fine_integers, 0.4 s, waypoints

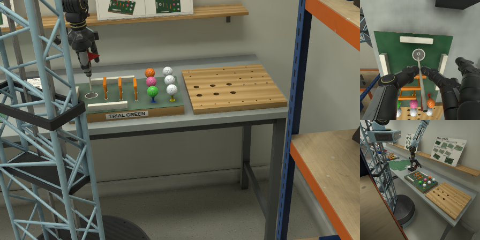R 328 169 129, 9 0 -100, 77 64 7, 1, tips 0 -14 175, 30 95 176, 0 11 177, -30 95 177. Base. Camera -860 -1033 832, 73 48 -50, 53 -85 -3
32800,16896,12923,13056,27635,546,94,0,-1354,17509,3034,9480,17593,0,1070,17735,-3034,9504,17670,0,0,0

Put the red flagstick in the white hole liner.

32720,17099,11419,13026,27563,723,0,0,-633,17217,3034,9553,17592,0,-126,17226,-3034,9514,17630,-7,-3,-2
